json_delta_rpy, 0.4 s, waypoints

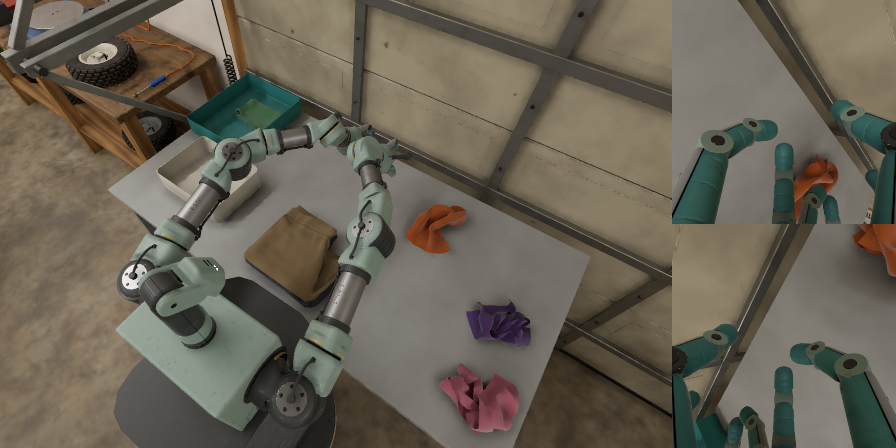R 791 -6 1039, 67 -2 -74, -74 3 -67, 41, tips 0 -54 147, 13 7 146, -13 7 147. L 804 101 1039, 66 -12 -74, 73 -13 67, 41, tips 0 54 147, 13 -8 146, -14 -8 147. Base. Camera -16 -354 1959, 46 32 -83, 56 -83 0

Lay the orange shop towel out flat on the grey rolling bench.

{"right": {"position": {"x": 0.5, "y": 0.1, "z": -0.1}, "rotation": {"roll": -0.1, "pitch": 0.0, "yaw": 0.0}, "thumb": {"thumb_x": 0.0, "thumb_y": -0.3, "thumb_z": -0.4}, "index": {"index_x": 0.9, "index_y": 1.0, "index_z": 0.5}, "middle": {"middle_x": -1.0, "middle_y": 1.0, "middle_z": 0.0}}, "left": {"position": {"x": 0.4, "y": 0.3, "z": -0.1}, "rotation": {"roll": -0.1, "pitch": 0.0, "yaw": 0.0}, "grip": 0.28, "index": {"index_x": -0.2, "index_y": 0.2, "index_z": -0.1}, "middle": {"middle_x": 0.8, "middle_y": -0.2, "middle_z": -0.1}}, "base": {"forward": -6.4, "left": -104.3, "turn_left": -0.8}}
